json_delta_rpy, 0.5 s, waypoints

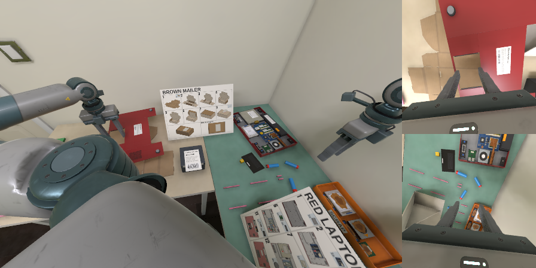R 619 -134 243, 1 0 -100, 87 -50 1, 60. L 172 664 143, 0 0 -100, 86 -51 0, 57. Base. Head 40 49. Camera 113 53 659, 50 42 -75, 64 -76 0

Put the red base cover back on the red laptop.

{"right": {"position": {"x": 0.0, "y": 0.0, "z": -0.2}, "rotation": {"roll": 0.0, "pitch": 0.2, "yaw": 0.0}}, "left": {"position": {"x": 11.8, "y": -45.4, "z": 149.4}, "rotation": {"roll": -0.1, "pitch": 0.5, "yaw": 5.5}, "grip": 0.53}, "base": {"forward": 0.1, "left": 0.0, "turn_left": 0.0}}
